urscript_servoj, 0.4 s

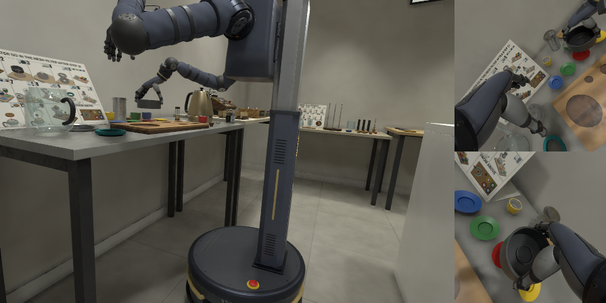R joints 53 29 -58 98 37 -74 36, 595 -80 913, 1 0 -100, 94 33 1, 96, tips 16 -14 121, 21 115 119, 4 114 121, -13 110 120, -28 106 101. L joints 48 52 -25 126 63 -96 29, 480 230 1075, 0 0 -100, -94 34 0, 96, tips 15 12 123, 21 -106 124, 4 -106 125, -13 -107 122, -28 -104 102. Torso joints 712. Base. Camera -228 1029 931, 32 -93 -19, -94 -34 7
servoj([0.9217, 0.5022, -1.0089, 1.7020, 0.6439, -1.2840, 0.6342]) # right
rq_move(0) # right
set_thumb([0.016, -0.014, 0.121]) # right
set_index([0.021, 0.115, 0.119]) # right
set_middle([0.004, 0.114, 0.121]) # right
set_ring([-0.013, 0.110, 0.120]) # right
set_little([-0.028, 0.106, 0.101]) # right
servoj([0.8370, 0.9062, -0.4424, 2.1996, 1.0986, -1.6748, 0.5142]) # left
rq_move(0) # left
set_thumb([0.015, 0.012, 0.123]) # left
set_index([0.021, -0.106, 0.124]) # left
set_middle([0.004, -0.106, 0.125]) # left
set_ring([-0.013, -0.107, 0.122]) # left
set_little([-0.028, -0.104, 0.102]) # left
set_torso([0.712])
set_base([0.000, 0.000, 0.0000])

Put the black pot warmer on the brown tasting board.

servoj([0.9042, 0.3685, -1.0798, 1.7961, 0.5249, -1.4067, 0.7748]) # right
set_thumb([0.012, 0.009, 0.124]) # right
set_index([0.020, 0.095, 0.125]) # right
set_middle([0.005, 0.104, 0.123]) # right
set_ring([-0.012, 0.104, 0.122]) # right
set_little([-0.028, 0.107, 0.100]) # right
servoj([0.8335, 0.9078, -0.4414, 2.2019, 1.0976, -1.6725, 0.5146]) # left
set_torso([0.713])
